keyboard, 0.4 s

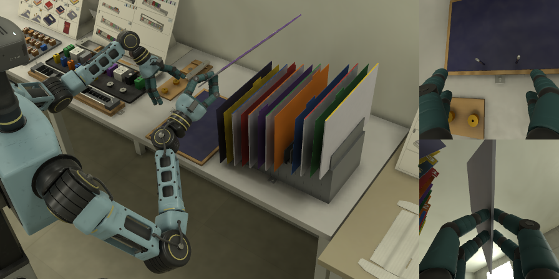R -55 873 1215, 58 -38 72, -75 -60 28, 0, tips 19 -5 129, 19 8 131, -19 8 132, -19 -6 130. L -220 1116 1510, 53 84 -15, -60 24 -76, 112, tips 19 66 131, 19 -66 131, -19 -66 131, -19 66 131. Base. Camera 1211, -5 67 74, 100 7 0

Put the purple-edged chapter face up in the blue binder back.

R> a72 f41 w52 i8 q6 j12 thumb 0 -2 2 index 0 0 -1 middle 0 -1 -1 ring 0 -1 3
